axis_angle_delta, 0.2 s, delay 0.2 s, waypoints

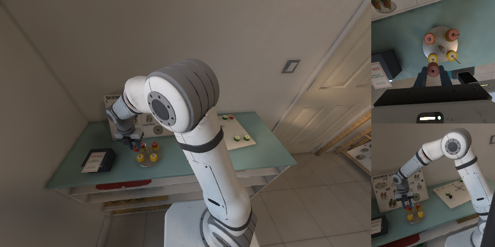R 403 364 148, 0 0 -100, -11 -99 0, 30. Base. Camera 6 143 671, 72 -6 -69, -9 -100 0

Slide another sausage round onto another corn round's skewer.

position: 0.0 0.0 -5.1; rotation: -0.26 0.41 -0.88 0.6; gripper: 0.0
base: 0.0 0.0 0.0
